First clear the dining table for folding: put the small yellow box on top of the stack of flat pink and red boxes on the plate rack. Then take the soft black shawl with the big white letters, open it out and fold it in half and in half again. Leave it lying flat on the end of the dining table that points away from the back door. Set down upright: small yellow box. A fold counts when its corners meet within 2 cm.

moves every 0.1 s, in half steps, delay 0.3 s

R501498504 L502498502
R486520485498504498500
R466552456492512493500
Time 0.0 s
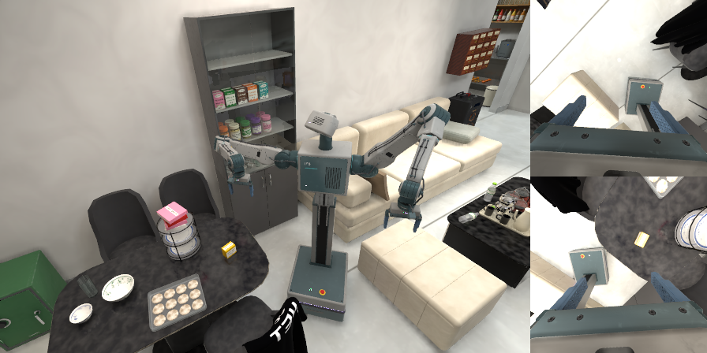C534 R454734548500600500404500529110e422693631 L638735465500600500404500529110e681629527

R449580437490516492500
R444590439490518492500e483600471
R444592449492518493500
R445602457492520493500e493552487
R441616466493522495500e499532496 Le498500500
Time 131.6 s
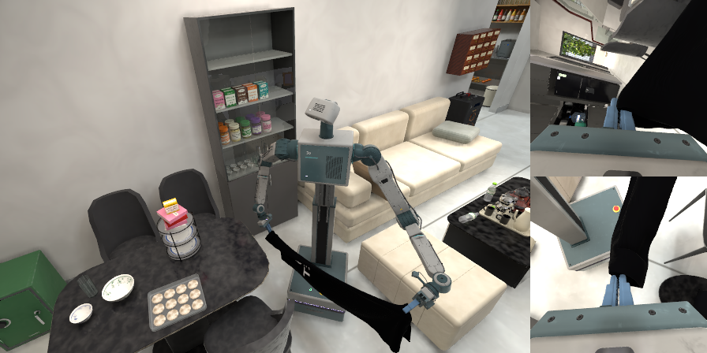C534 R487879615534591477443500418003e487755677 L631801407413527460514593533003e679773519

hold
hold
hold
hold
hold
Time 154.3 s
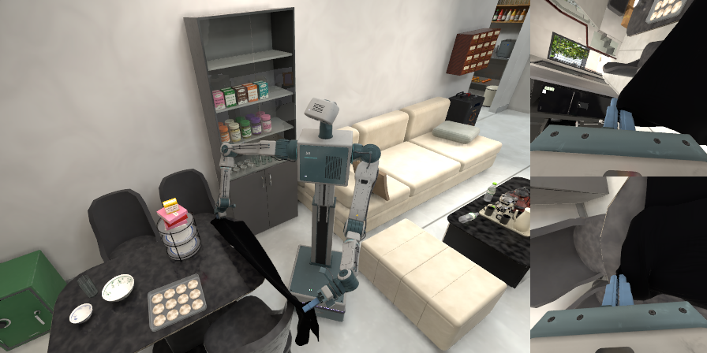C534 R391837620462587532534545417003e430713649 L522775399413534465518589541003e602768502

R438504469481496516500 L461492480
R435512467481496516500 L462494484500496502500
R440518470481496514500 L464494487498496502500
R449524474482496512500 L467494491
R463528481486494509500 L472496494498496502500
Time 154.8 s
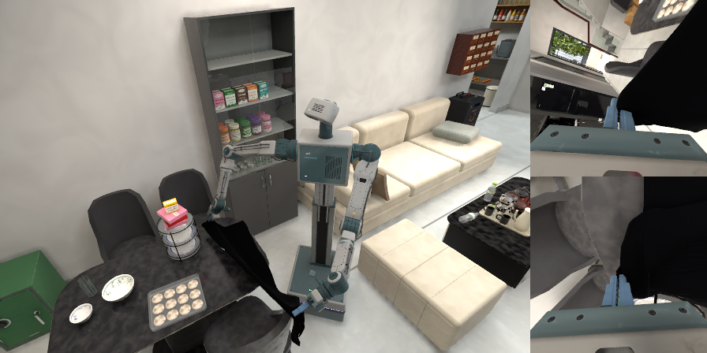C534 R375838613449584518529537412003e432719651 L510773394414534463516589544003e595761498

R477534487489494505500 L477494497498496502500
R488538490490496500500 L482496500498496502500
R492538493491496498500 L484494501498496502500
R497536497 L488494503
R500532498494496499500 L493494504498498502500
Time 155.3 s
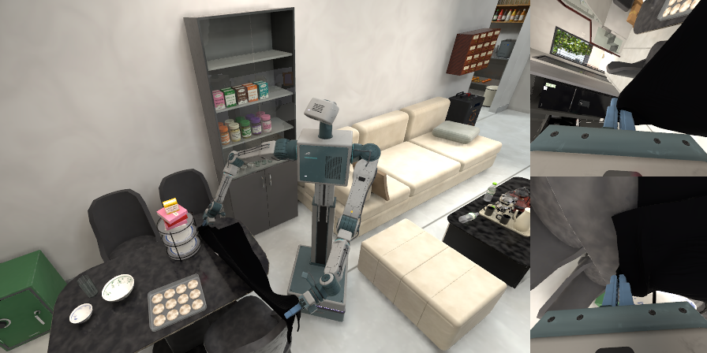C534 R366844608443582507531529409003e439733652 L502773392414532461514589543003e590756495

R502524500 L497494505
R502514500
R504506499
hold
L504496501
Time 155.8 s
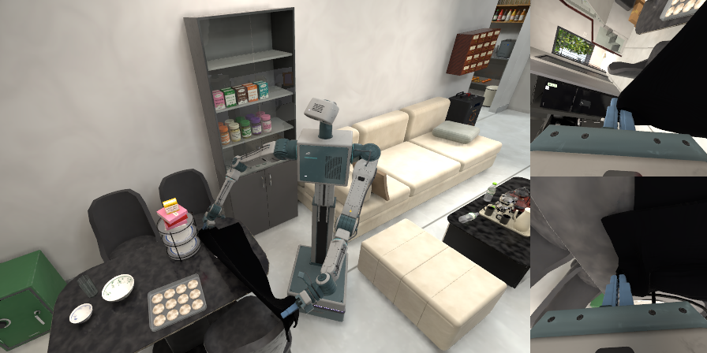C534 R364852607444583502533525409003e443743651 L499773393414531460513590543003e588755496

hold
hold
hold
hold
hold
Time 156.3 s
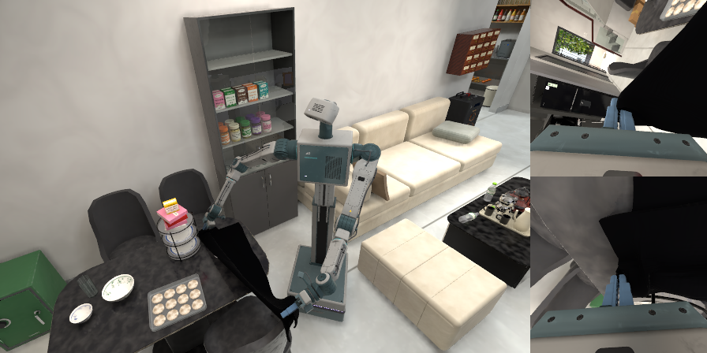C534 R364853607444583502533525409003e444745651 L499773393414531460513590543003e588755496

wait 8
L492500518501504504500
L480506537504508507500
L469512554506512509500
L466516559506514509500
R502498502 L466514559506514509500
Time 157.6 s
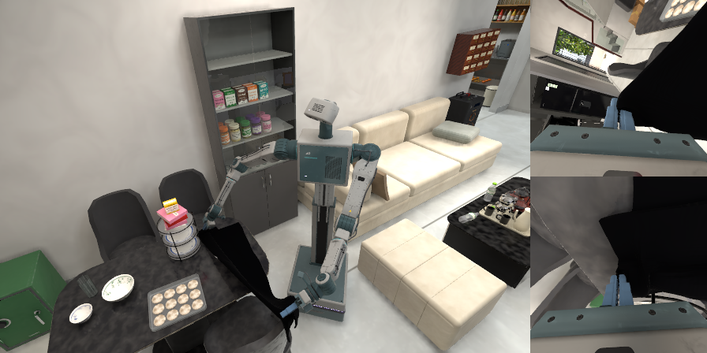C534 R364853607444583502533525409003e444745651 L498774394413530461512590543003e588755496

L465514557506514509500
L468514558506516509500
R502496502498500498510 L469514554506514509500
R501496504498500498507 L480508539505510505500
R499496506498500500517 L490502521
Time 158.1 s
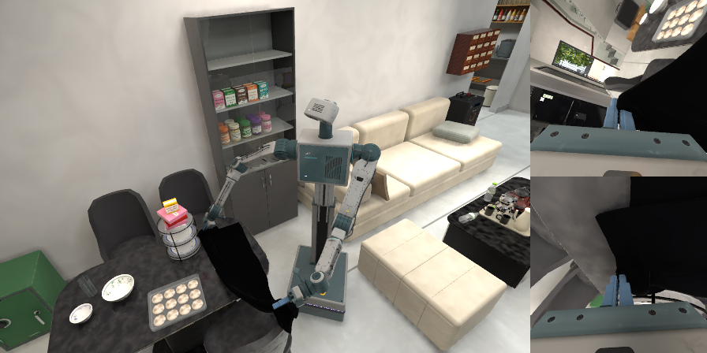C534 R364853607444583502533525409003e444745650 L490777406408526471511588545003e585758501

R498496509
R498496511500500500525
R498496511 L504496501500500502500
hold
R499496506
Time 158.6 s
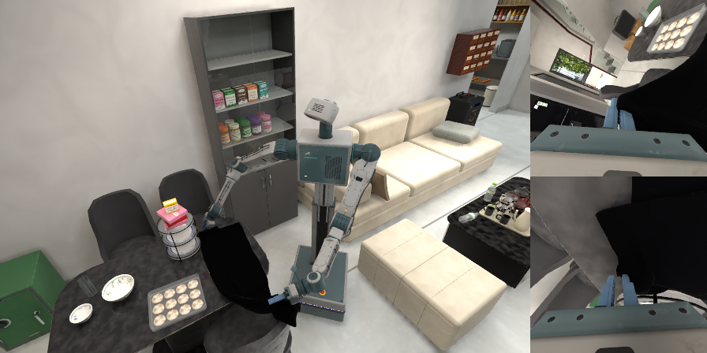C534 R364853607444583501533524409013e444745651 L486780412406525477512588547003e584759503

R501492504498502500500
R498476509496510501500
R497456515494520499500
R498444519491526498500
R504444518489528496504
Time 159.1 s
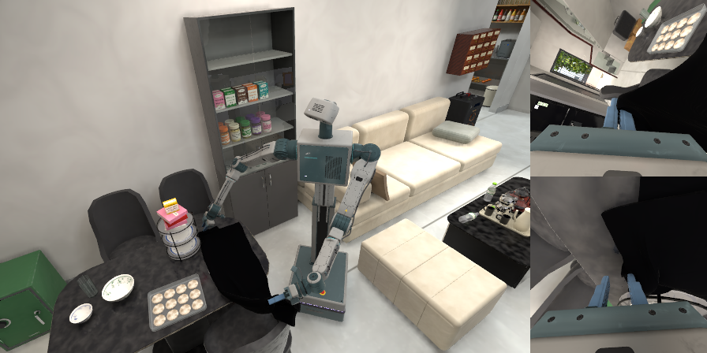C534 R363853609445583502533523409031e444744651 L486780412406524477511588547003e584759503

R516454515487532497500
R527464512487534497509
R541476511487538497500
R551482509487538497506
R557488508485540497500
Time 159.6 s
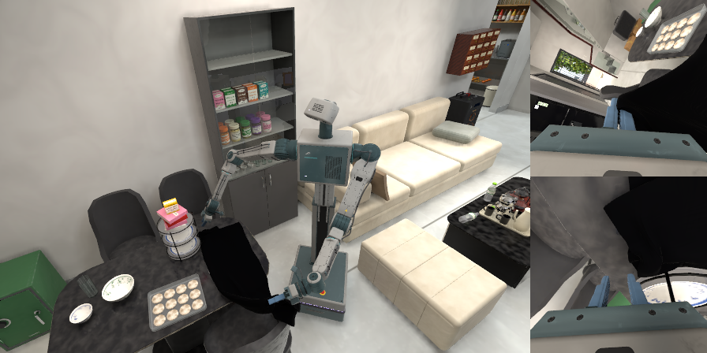C534 R364843612447585506514516402037e437730652 L486780412406524477511588547003e584759503

R559488508485540497505
R559488508485540497500
R555490506487536497500
R540492506491526498500
R521494504
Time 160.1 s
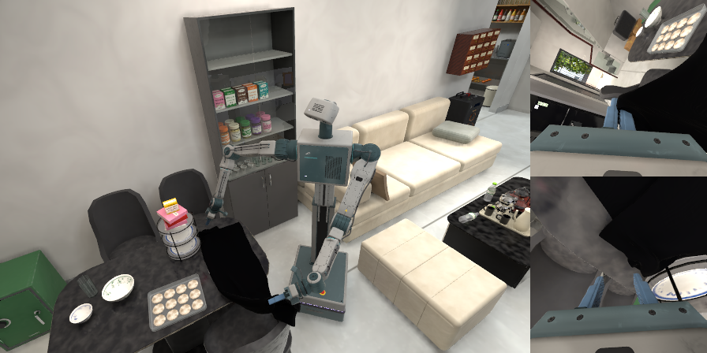C534 R374840614452587512485505401051e433720651 L486780412406524477511588547003e584759503

R509494502498504498500
hold
hold
R502496502
hold
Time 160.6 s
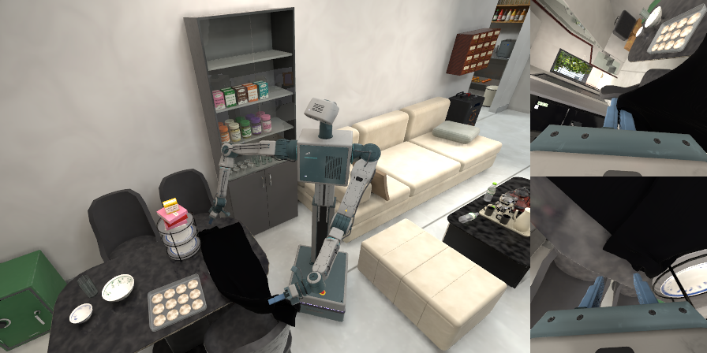C534 R380839614455588514471500404051e430715650 L486780412406524477511588547003e584759503

hold
L505494503
L507494503
hold
hold
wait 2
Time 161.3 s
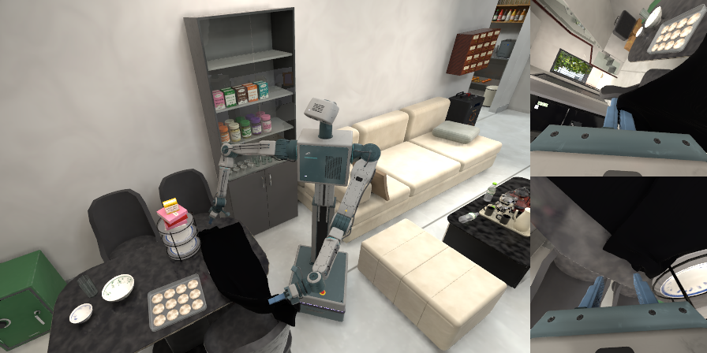C534 R380839614455588514471500404051e430715650 L487779412406524477511588547003e584759503

R508518507498490490500
R511540512496482480497
R516556517494476475500
R516558517494474473500
R513554513495476477500
R510546510496480480500 L502496502
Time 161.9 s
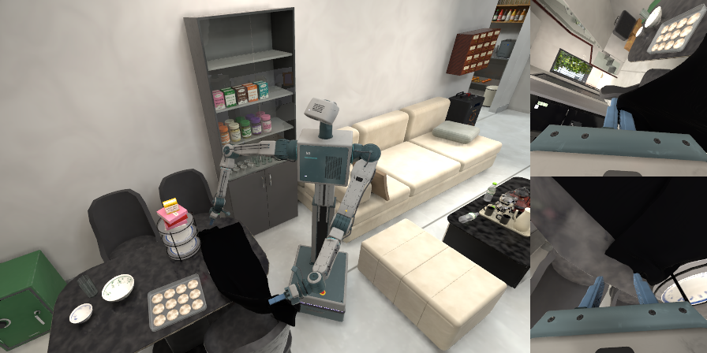C534 R381844616461591510477501403051e432718652 L487779412406524477511588547003e584759503

R503538505
R501530504
R497526503
R497522503
R498514500
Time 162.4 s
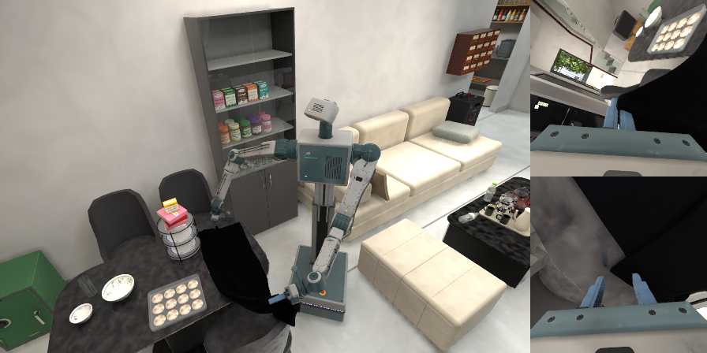C534 R383855618474597503491500400048e440731656 L487779412406524477511588547003e584759503

hold
R500504502500500500500
hold
hold
hold
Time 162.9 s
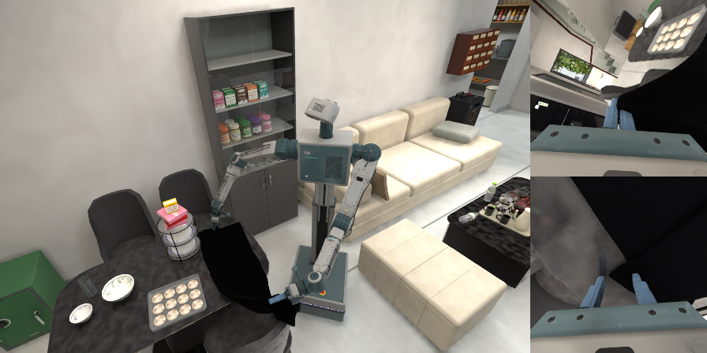C534 R382859618474596502491500400047e443738655 L487779412406524477511588547003e584759503

hold
R500502502502500500491
R500502502502500500481
hold
hold
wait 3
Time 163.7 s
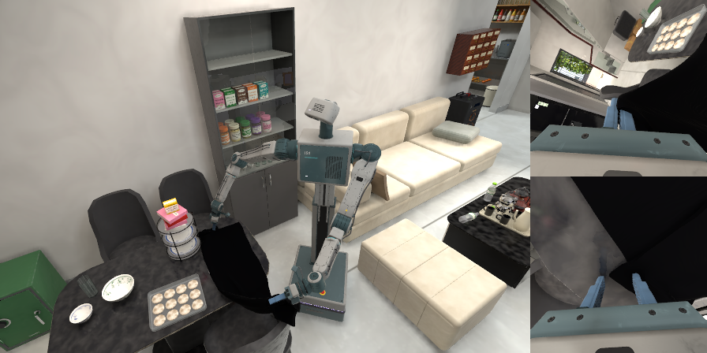C534 R382859618474597502492500400047e443738655 L487779412406524477511588547003e584759503

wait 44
R502502508502500500490
hold
hold
hold
hold
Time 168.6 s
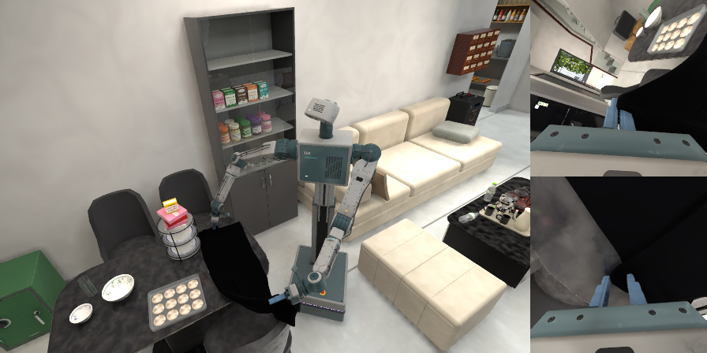C534 R382859617474597501492499400029e443738655 L487779412406524477511588547003e584759503

hold
R503502505502502502491
hold
R503502505500500500497
R501502506500500500500
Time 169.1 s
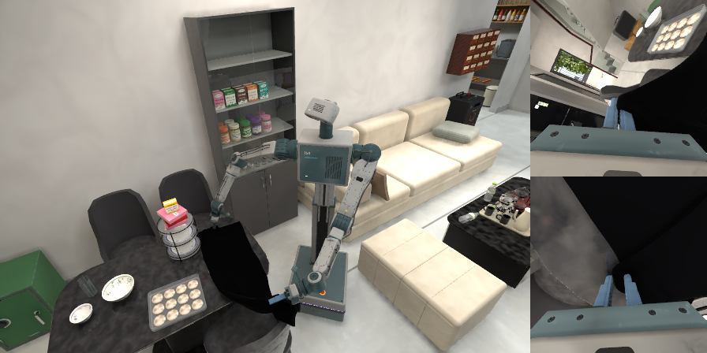C534 R382859617474597502492499400010e443738655 L487779412406524477511588547003e584759503

R501502506
hold
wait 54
R508486507505502511500
R514470507509504521500
R519454504509504531500
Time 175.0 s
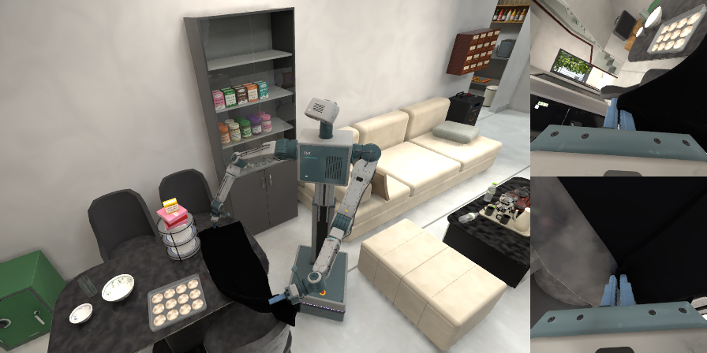C534 R382859617474597501492499400005e443738655 L487779412406524477511588547003e584759503

R521446502509502533500
R522444499507502533500
R522446499507504533500
R520446500507504533500
R519448502507504531500
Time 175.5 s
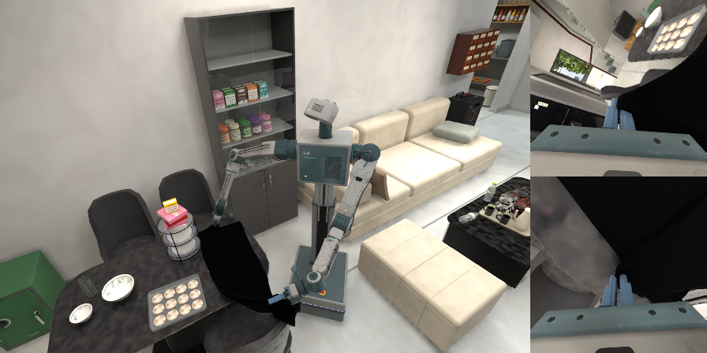C534 R384853618460592507489503401005e441730658 L486779412406524477511588547003e584759503

R513462501505502521500
hold
hold
hold
R509474494503500516500
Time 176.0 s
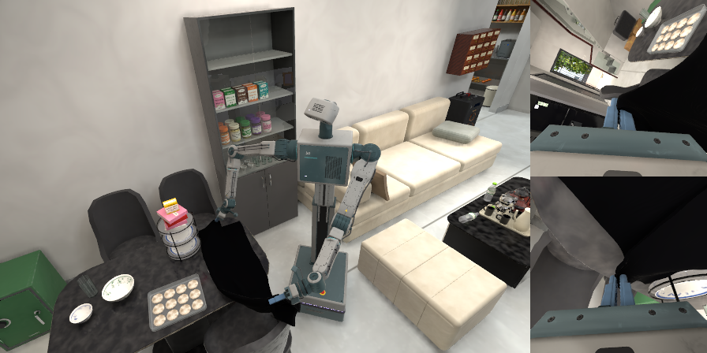C534 R388842618441580512486505401005e439724659 L487779412406524477511588547003e584759503

R515450486504502530500
R520432479507502541500
R520426477506504546500
R522428479506502546500
R522432481506504546500
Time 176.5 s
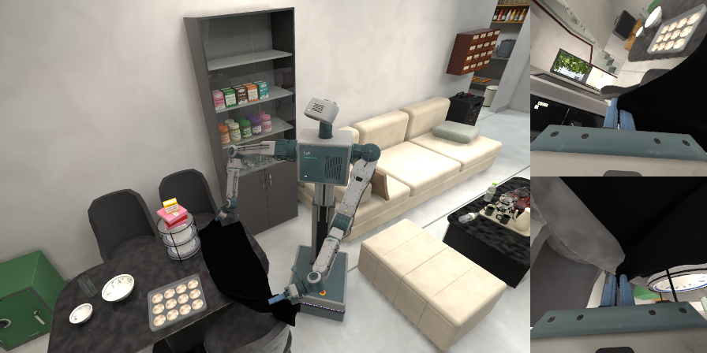C534 R389839617434574514486505401005e440724660 L486779412406524477511588547003e584759503

R526442486506502544500
R531454491504504538500
R539474502501504524500
R544490507498506509500
R551508516498506498500
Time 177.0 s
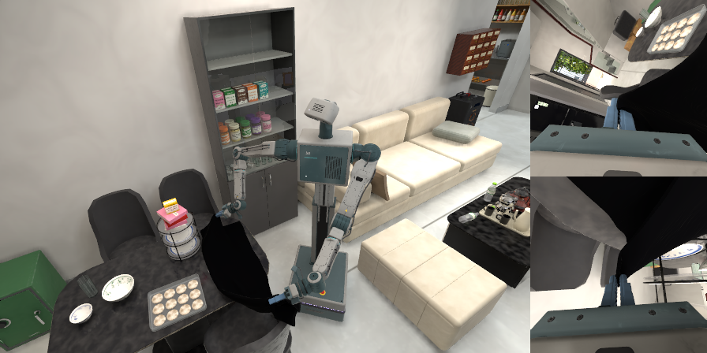C534 R393824612414548518482504402005e447732665 L487779412406524477511588547003e584759503

R551520519497506495500
R554528523497504495500
R555530525494504493500
R557532526494506493500
R553530525494506493500
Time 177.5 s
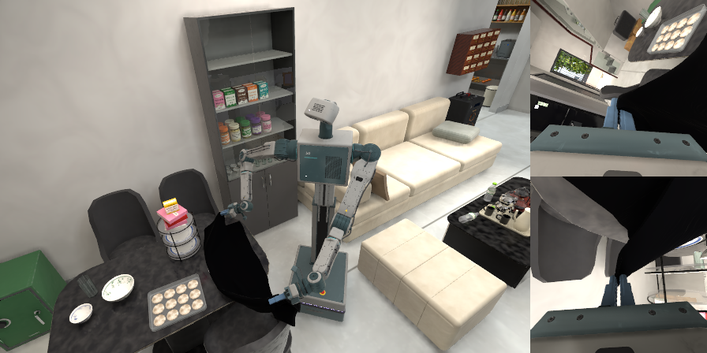C534 R402823614411541521478502403005e457740669 L487779412406524477511588547003e584759503

R539520518
hold
R507500503
hold
hold
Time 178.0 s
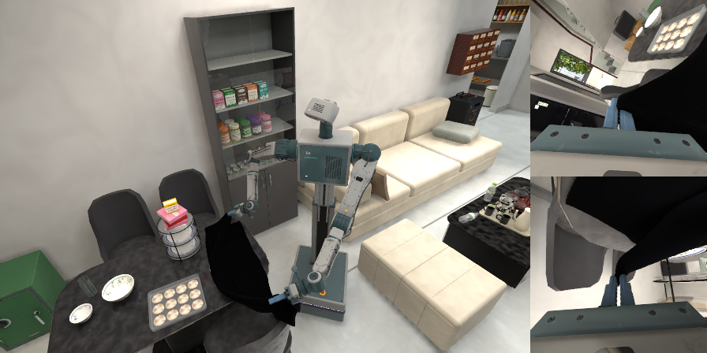C534 R413830619414546523474500403005e467745674 L487779412406524477511588547003e584759503

hold
hold
hold
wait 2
R510516506495502487500
R519534512492504473500
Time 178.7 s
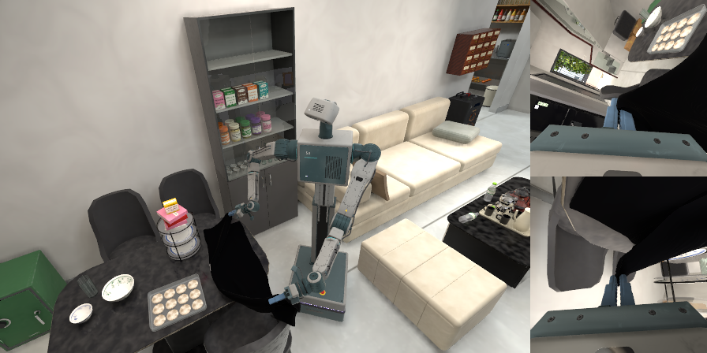C534 R414831619414547523474500403005e468745674 L487779412406524477511588547003e584759503

R526546517488506462500
R529548518487508460500
R530548516487508458500
R530546516487508458500
R532546515487506458500
R530546516487506460500
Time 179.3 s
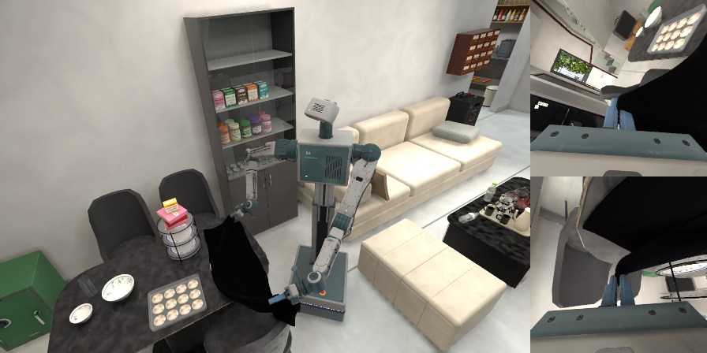C534 R417838621425563522471499404005e463740674 L487779412406524477511588547003e584759503

R533546517487506460500
R530542516486508462500
R521526512490506474500
R511512506
hold
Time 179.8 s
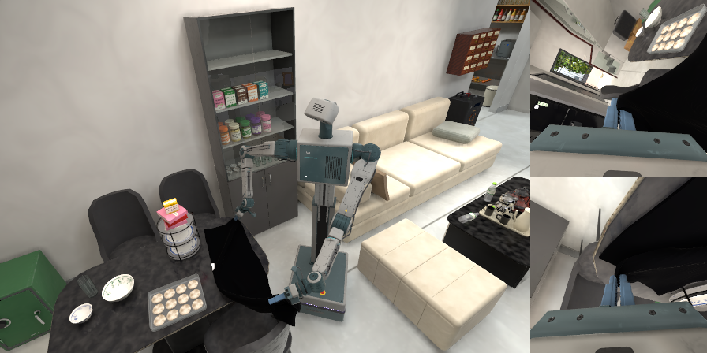C534 R423849624449584518467500406005e456733673 L487779412406524477511588547003e584759503

R502498500500500498500
R502496502
R502496502
R502498502
R500506500500500498500
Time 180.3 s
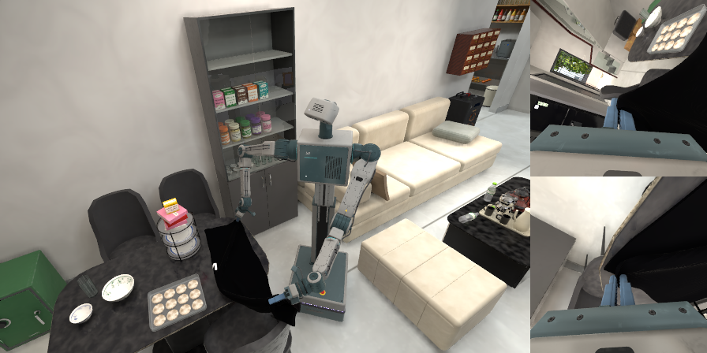C534 R426853625460590515464500407005e454731672 L487779412406524477511588547003e584759503

R498514500497500495500
R496518501496500493500
R496518501496500493500
R498512500
R500506500500500498507
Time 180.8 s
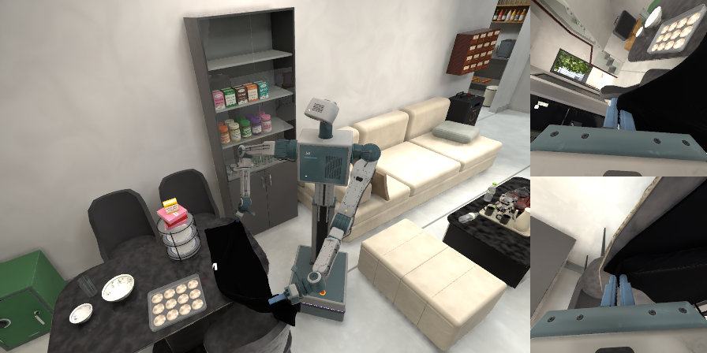C534 R426854625462591515464500407005e454732672 L487779412406524477511588547003e584759503

R503500505
R506496511500500500518
R507494515
R508494517500500500530
R507494515
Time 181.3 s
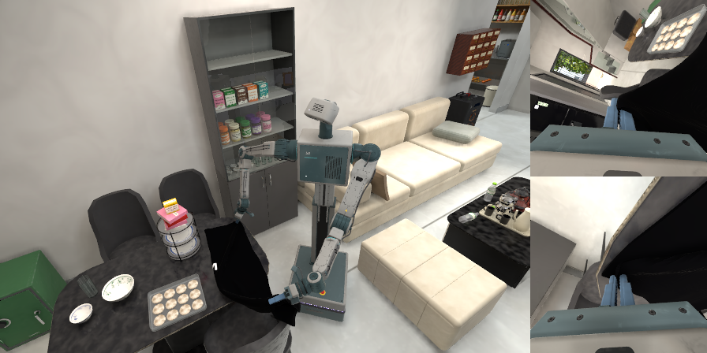C534 R425857625465593513464500407005e455733671 L487779412406524477511588547003e584759503

R507496515500500500511
R507496515
R507496515
hold
R503492505
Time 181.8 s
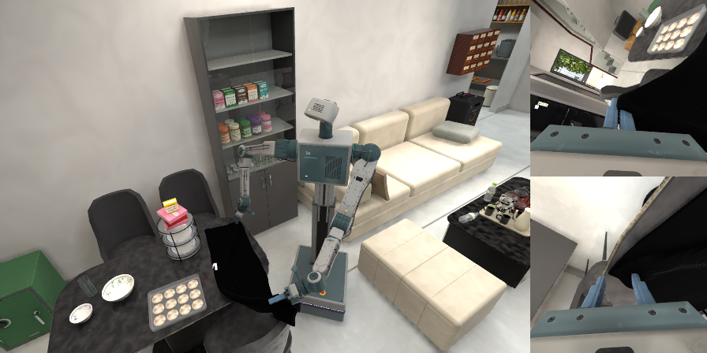C534 R426856628465593513464500407045e455731672 L487779412406524477511588547003e584759503

R503478503
R502460502500500502500
R500450500504498509500
R499448496509496521500
R499450494511494530500
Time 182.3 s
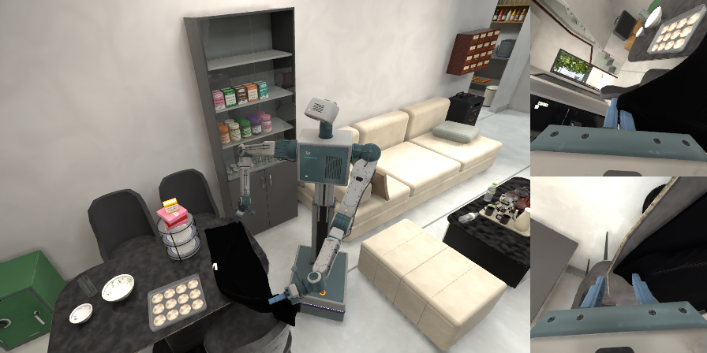C534 R427855630465593513464500407046e454729673 L487779412406524477511588547003e584759503

R499452494512494536500
R499466496508496527500
R500482498
hold
hold
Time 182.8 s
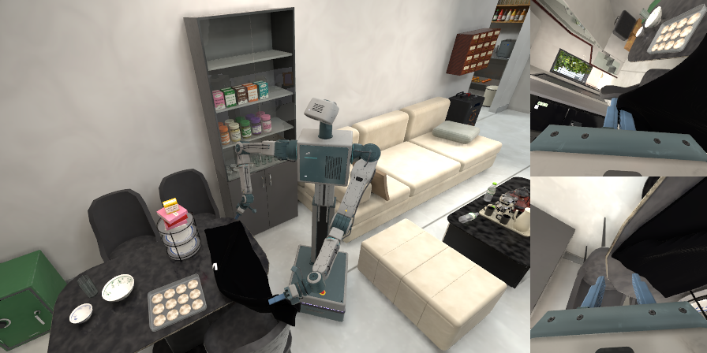C534 R426845629451586517467500406046e452724673 L487779412406524477511588547003e584759503

hold
R502496502
hold
R505496497498502500524 L505494503500502500500
R511496465488510501500 L506492509494506499500
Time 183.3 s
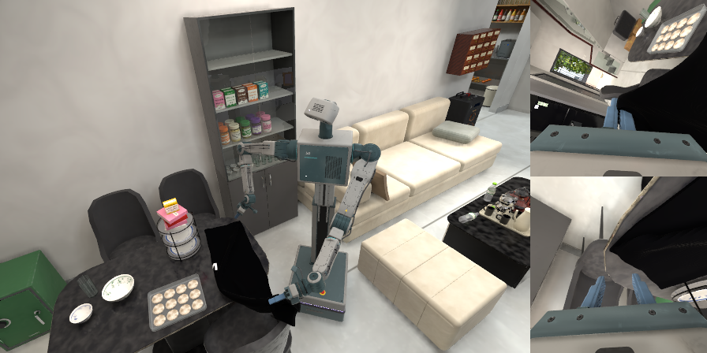C534 R425843629446582518468500405046e454726674 L487779412406524477511588547003e584759503

R519494428476518501500 L507488515487512497500
R527494400466524501500 L509488521483516496500
R529494391462526502500 L509486523481520496500
R531492389461526500500 L509488525481520496500
R530488387463526500500 L512484526481520496500
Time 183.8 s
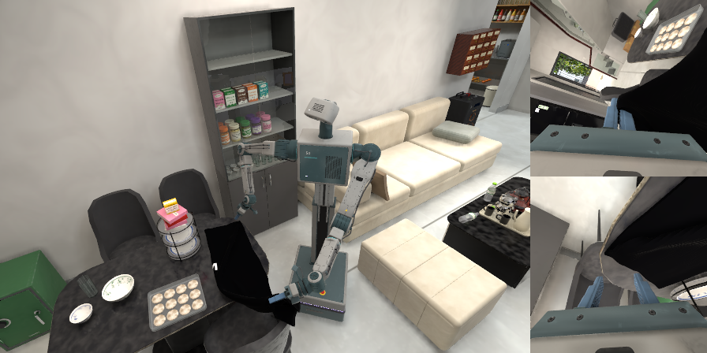C534 R427843624447583516463494407063e454728673 L487779413405524480513589544003e584759503

R530482387463526498500 L510486526479518496500
R528480385463526498500 L509486525478520495500
R528476385460526496500 L509486523478520495500
R528472385460526496500 L511486522480520494500
R528464385462526494500 L511488524481518496500
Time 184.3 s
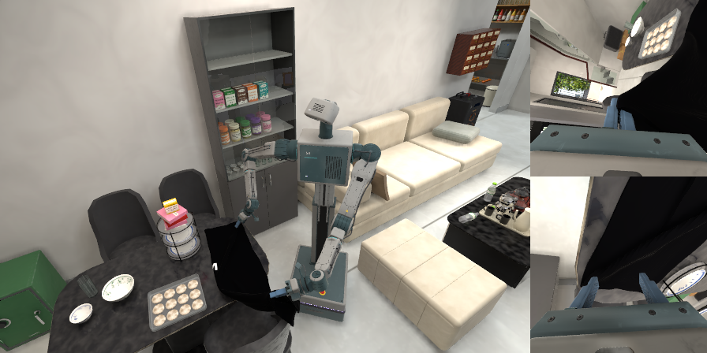C534 R433841599448586503446470422070e460741671 L488776418404525490522594528003e585760503

R530460385462524494500 L511486524479518496500
R528456387461524492500 L509486525479520496500
R528452387461524492500 L509486523481518496500
R526446388461524490500 L508490517487514497500
R529442389461522490500
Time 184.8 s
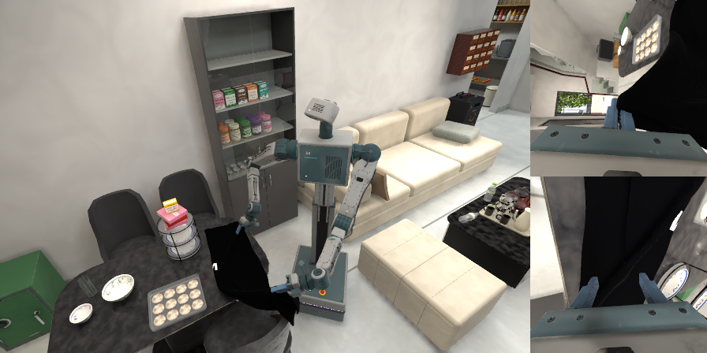C534 R439835574451586488431453446070e466755665 L490774423404528499528595510003e585761504

R527436392461522490500
R528434394461522490500 L504496501498500500500
R521440401462524488500
R515450409466528485500
R506462417472530484500
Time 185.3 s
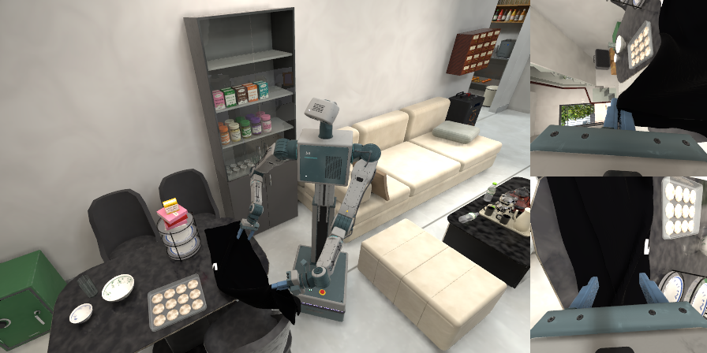C534 R445824549453584472420446474070e472768655 L491773426405531505531595499003e585760503

R501470420475532481500
R499474420477532480500 L502496502
R500474418477532478500
R506470417477532478500
R508466416476532477500
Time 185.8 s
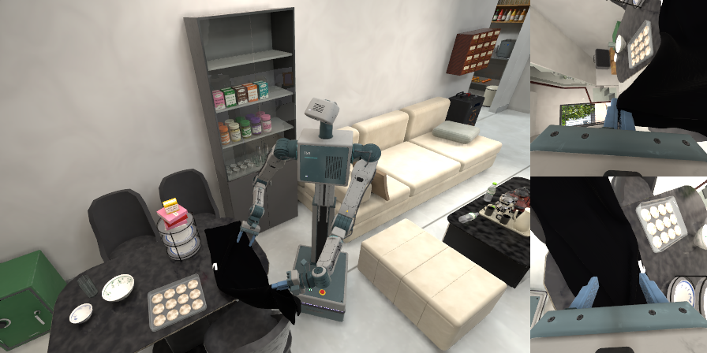C534 R448815531455581462412452502070e477779640 L491773426405531504531595498003e585761504

R512460413476532477500
R511458412476530475500
R515454409476530473500
R518450406476528473500
R524442405478528472500
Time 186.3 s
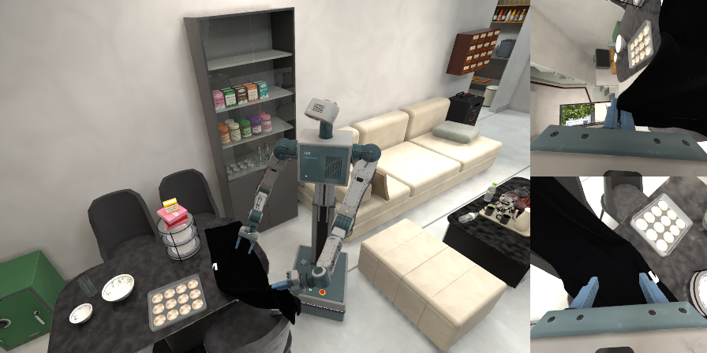C534 R448808510459581458410472534070e481788620 L491773426405531504531595498003e585761504

R526436402477526470500
R530428401477526470500
R533424401477524468500
R538418402479522468500
R540414403481522467500
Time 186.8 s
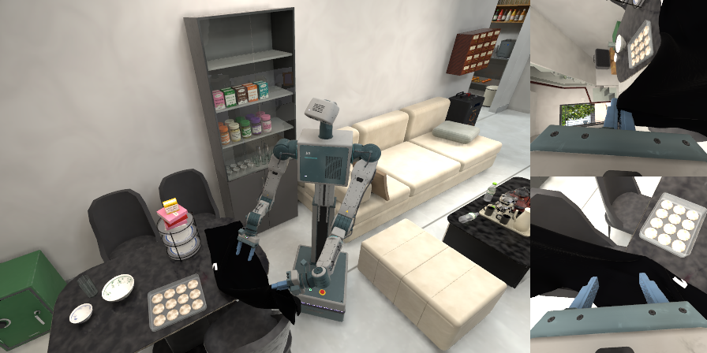C534 R452798489467581452417499555070e485791597 L491773426405531504531595498003e585761504

R539418407483520467500
R536428412486520466500
R529452418497520466500
R520474424504522464500
R519488428510522463500
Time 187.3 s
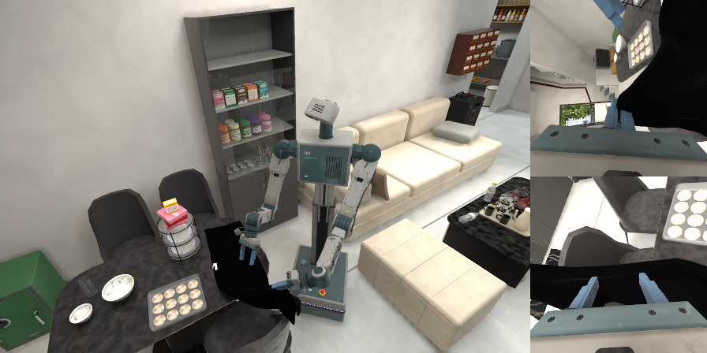C534 R459781468478580445431527567070e489788571 L491773426405531504531595498003e585761504

R521488430514522462500
R526482431515522464500
R530474432517522464500
R535468437517522466500
R540464438519522465500
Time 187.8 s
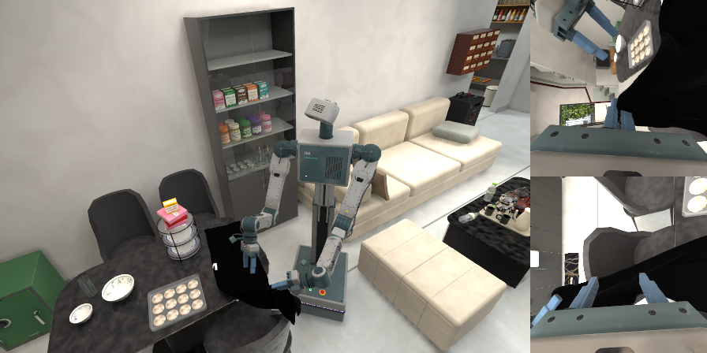C534 R464775450492586450453541578070e490779550 L491773426405531504531595498003e585761504

R543464443522522469500
R540468448526522470500
R534482460528520471500
R526498470533518474500
R522506479534516476500
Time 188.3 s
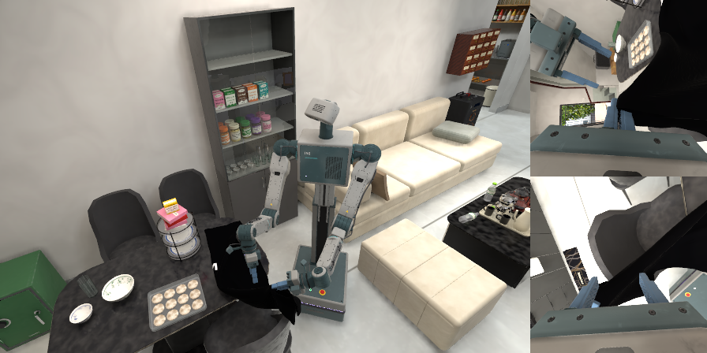C534 R470770437507592461476539589070e491764531 L491773425405531504531595498003e585761504

R522506487536516478500
R523502493536516480500
R524500499535516482500
R518496500524510489500
hold
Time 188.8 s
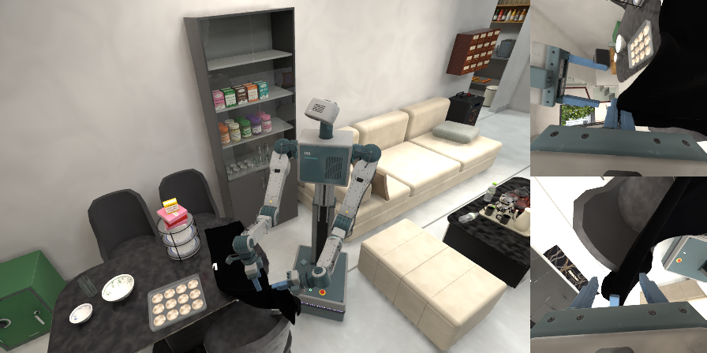C534 R477769428523596484497517599070e491748518 L491773425405531504531595498003e585761504

hold
hold
hold
hold
R509516504
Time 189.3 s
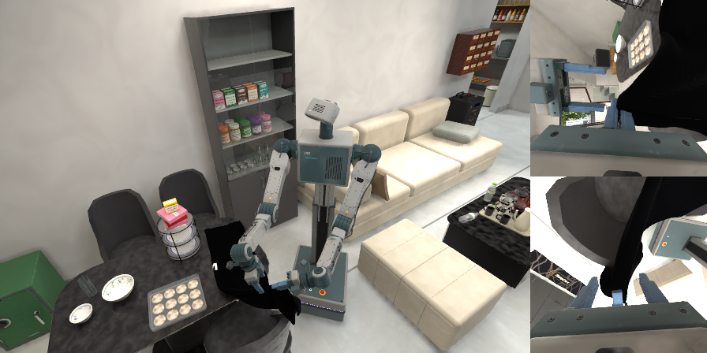C534 R480769428530595499505500600070e490739513 L491773425405531504531595498003e585761504

R518534506
R526548507
R526548507
R526548507
R526548509
